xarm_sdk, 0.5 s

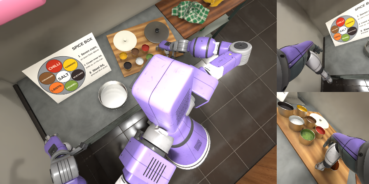R 298 -456 49, 0 0 -100, 99 -17 0, 48, tips 15 4 124, 15 90 126, 6 44 75, -10 40 66. L 391 317 325, 0 0 -100, -100 0 0, 96, tips 15 12 123, 21 -106 124, 4 -106 125, -13 -107 122. Base. Camera 181 131 1060, 9 -24 -97, -84 -54 5
right.set_servo_cartesian([298.1, -456.2, 48.5, 180.0, 0.1, 80.1])
right.set_gripper_position(427)
right.move_thumb(15.4, 3.7, 124.2)
right.move_index(15.0, 90.1, 125.7)
right.move_middle(6.0, 43.8, 74.7)
right.move_ring(-10.2, 40.4, 66.4)
left.set_servo_cartesian([391.0, 317.0, 325.2, -180.0, 0.0, -90.0])
left.set_gripper_position(850)
left.move_thumb(15.0, 12.0, 123.1)
left.move_index(21.1, -105.7, 124.2)
left.move_middle(4.0, -106.2, 125.3)
left.move_ring(-12.6, -106.9, 121.5)
base.move(0.0, 0.0, 0.0)

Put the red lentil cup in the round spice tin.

right.set_servo_cartesian([294.5, -462.2, 48.6, 179.9, 0.1, 80.2])
right.set_gripper_position(432)
right.move_thumb(15.3, 2.8, 124.4)
right.move_index(15.1, 89.7, 125.3)
right.move_middle(6.5, 43.8, 74.6)
right.move_ring(-10.2, 40.4, 65.9)
left.set_servo_cartesian([391.1, 317.0, 325.1, -180.0, 0.0, -90.0])
